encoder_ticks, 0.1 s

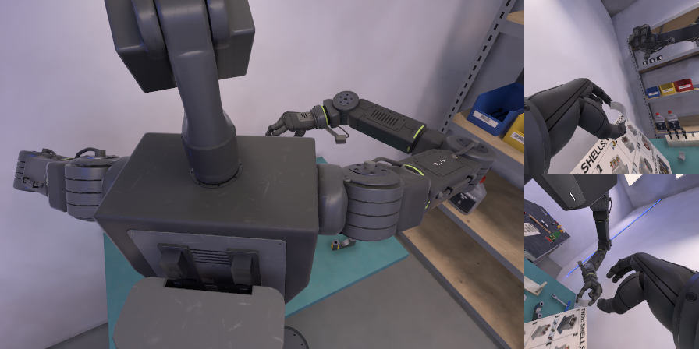R joints 63 55 -72 109 146 -55 -88, 404 -58 472, -7 63 -78, -32 72 61, 39, tips 13 13 104, 20 65 105, 5 65 105, -8 34 56, -18 33 50. L joints 52 64 -102 116 73 33 5, 411 88 345, 27 -79 -55, -63 29 -72, 25, tips 13 -12 104, 13 -62 105, 5 -38 52, -8 -35 47, -18 -35 43. Torso joints 939. Base. Camera -206 -99 976, 69 10 -72, 10 -99 -4
2765,2671,1232,3285,3706,1423,1050,39,13,13,104,20,65,105,5,65,105,-8,34,56,-18,33,50,2635,2773,887,3371,2876,2423,2103,25,13,-12,104,13,-62,105,5,-38,52,-8,-35,47,-18,-35,43,939,0,0,2048

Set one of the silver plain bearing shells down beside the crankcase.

2762,2665,1230,3283,3702,1427,1048,40,13,13,104,20,65,105,5,65,105,-8,33,56,-17,33,50,2614,2737,898,3374,2915,2460,2166,10,13,-25,103,14,-50,103,5,-38,52,-8,-35,47,-18,-34,44,939,0,0,2048
